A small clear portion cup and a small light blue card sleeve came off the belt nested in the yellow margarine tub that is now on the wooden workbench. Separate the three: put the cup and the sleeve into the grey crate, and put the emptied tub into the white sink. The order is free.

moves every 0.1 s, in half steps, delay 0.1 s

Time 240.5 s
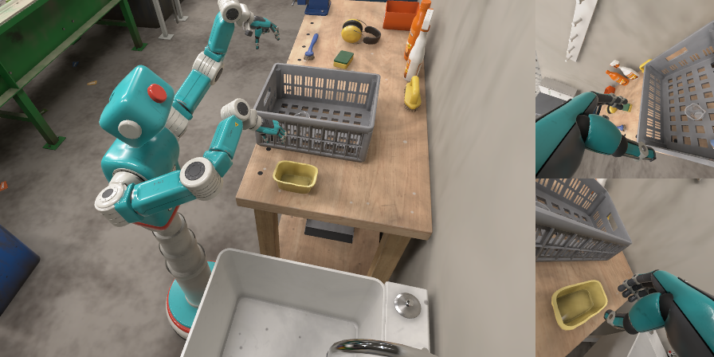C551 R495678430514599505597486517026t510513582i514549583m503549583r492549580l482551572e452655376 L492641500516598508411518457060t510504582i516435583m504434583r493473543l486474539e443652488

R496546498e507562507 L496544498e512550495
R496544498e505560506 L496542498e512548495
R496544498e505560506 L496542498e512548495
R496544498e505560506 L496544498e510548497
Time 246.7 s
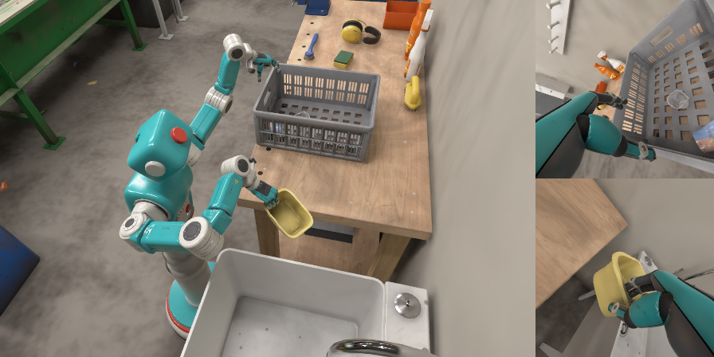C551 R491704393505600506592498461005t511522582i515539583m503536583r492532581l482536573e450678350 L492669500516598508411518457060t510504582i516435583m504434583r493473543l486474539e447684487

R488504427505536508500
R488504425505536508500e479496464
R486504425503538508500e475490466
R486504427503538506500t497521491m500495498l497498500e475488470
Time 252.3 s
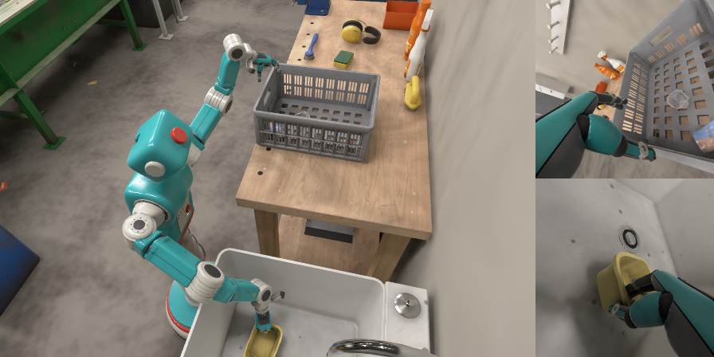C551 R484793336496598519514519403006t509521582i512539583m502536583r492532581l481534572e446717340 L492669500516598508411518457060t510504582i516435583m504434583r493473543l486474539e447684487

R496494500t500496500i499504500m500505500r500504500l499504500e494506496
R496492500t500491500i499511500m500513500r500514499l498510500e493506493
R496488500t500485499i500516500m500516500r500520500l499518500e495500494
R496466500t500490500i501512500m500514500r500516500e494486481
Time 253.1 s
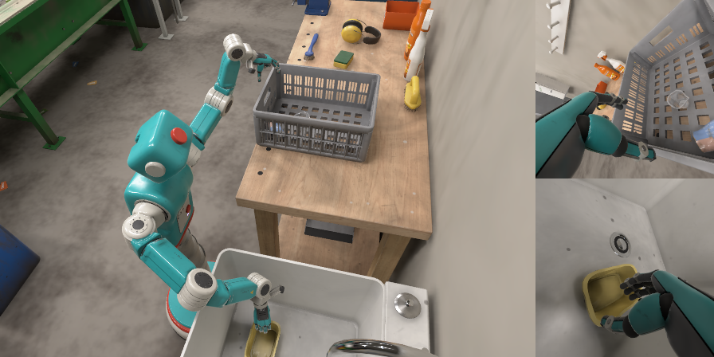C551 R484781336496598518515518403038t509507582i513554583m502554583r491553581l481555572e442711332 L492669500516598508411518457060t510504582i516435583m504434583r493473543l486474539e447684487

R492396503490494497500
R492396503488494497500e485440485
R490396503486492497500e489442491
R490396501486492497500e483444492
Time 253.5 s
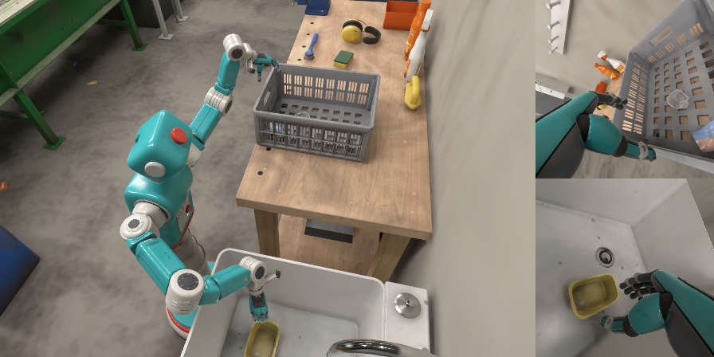C551 R483758337498599510520510402037t509507582i514554583m502555583r492555580l481556572e438698326 L492669500516598508411518457060t510504582i516435583m504434583r493473543l486474539e447684487

R492398501488492497500
R492398501488494497500
R490402503488494497500e486448505
R492418503490494497500
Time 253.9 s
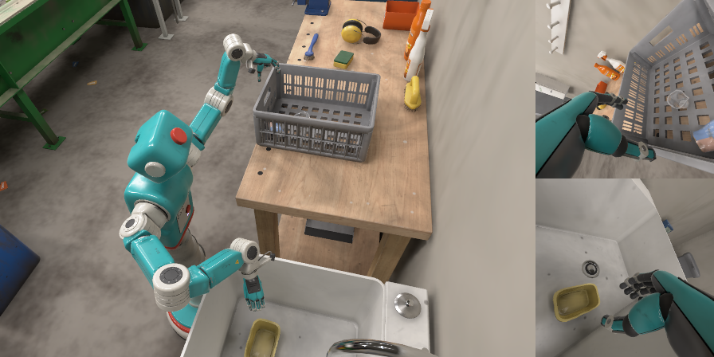C551 R481736337500600500525500403037t509507582i514554583m502555583r492555580l481556572e434686325 L492669500516598508411518457060t510504582i516435583m504434583r493473543l486474539e447684487

R494440501492496497500
R496468500496498500500
hold
hold
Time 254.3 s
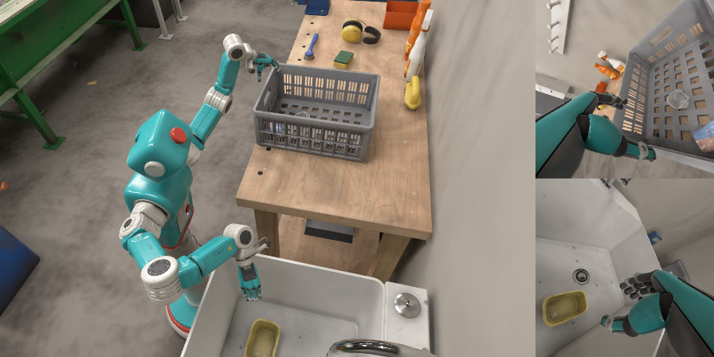C551 R480723337502600495528494404037t509507582i514554583m502555583r492555580l481556572e432680326 L492669500516598508411518457060t510504582i516435583m504434583r493473543l486474539e447684487

hold
hold
hold
hold
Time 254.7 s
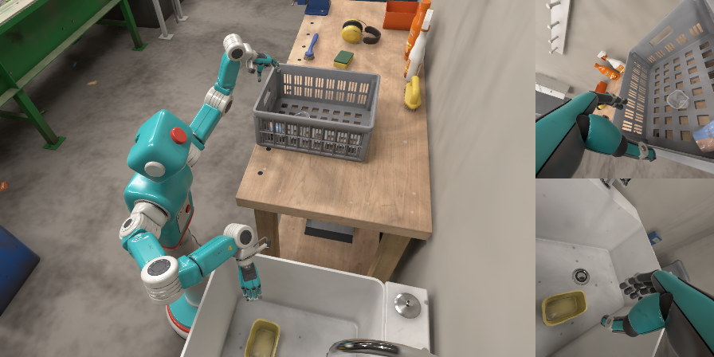C551 R480723337502600495528494404037t509507582i514554583m502555583r492555580l481556572e432680326 L492669500516598508411518457060t510504582i516435583m504434583r493473543l486474539e447684487

hold
hold
hold
hold
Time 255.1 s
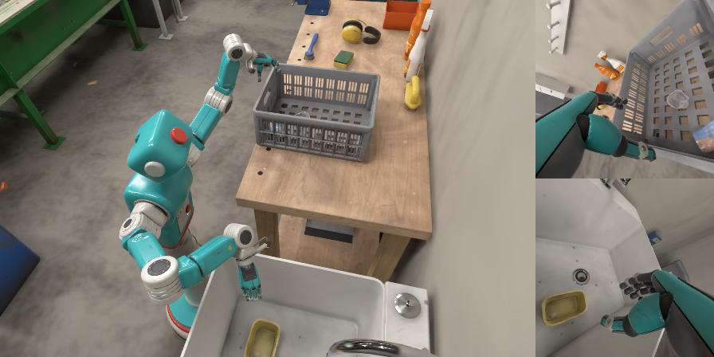C551 R480723337501600495528494404037t509507582i514554583m502555583r492555580l481556572e432680326 L492669500516598508411518457060t510504582i516435583m504434583r493473543l486474539e447684487

done
